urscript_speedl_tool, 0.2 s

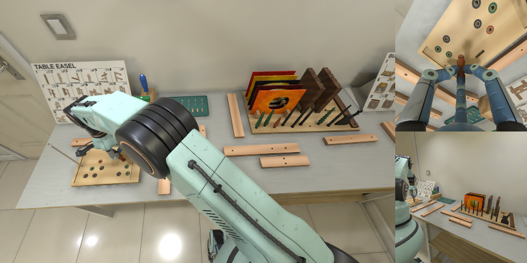R -333 632 312, -2 100 -2, -31 1 95, 7, tips 0 -13 146, 12 6 147, -8 4 146. Base. Camera 742, 0 84 55, 100 0 0

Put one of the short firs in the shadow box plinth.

speedl(in_tool([-0.001, -0.001, 0.008, 0.00, 0.00, 0.00]), a=5)
rq_move(255)
set_thumb([0.000, 0.000, 0.000])
set_index([0.000, 0.000, 0.000])
set_middle([0.000, 0.000, 0.000])
set_base([0.000, 0.000, 0.00])
